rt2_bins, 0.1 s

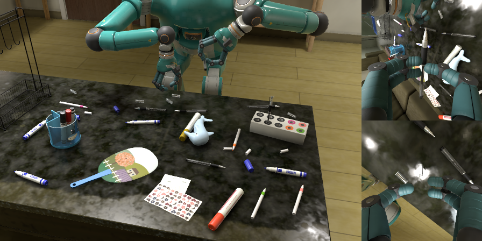R 455 -48 518, 0 1 -100, 78 -62 -1, 22, tips 0 -22 130, 12 17 131, -12 17 131. L 537 109 701, 15 -69 -71, -15 69 -70, 2, tips 0 12 129, 12 -7 130, -12 -7 130. Base. Camera 1755 290 1277, -81 -17 -57, -21 98 0

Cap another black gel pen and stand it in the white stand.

0 128 128 127 128 128 128 215 128 128 128 128 127 128 128 127 128 128 128 128 128 128 128 255 128 128 128 128 128 128 128 128 128 128 128 128
